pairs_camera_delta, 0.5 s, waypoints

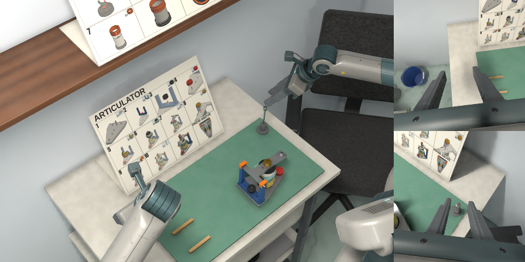R 243 -111 1820, -51 38 78, 36 -72 59, 38. L -167 197 1370, -35 21 91, 75 -52 41, 60. Camera 1522, -2 -64 -77

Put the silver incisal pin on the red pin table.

R: position x=-13 y=+28 z=+42 | L: position x=-1 y=+0 z=+0 rotation rx=+0.4 ry=+0.2 rz=+0.0
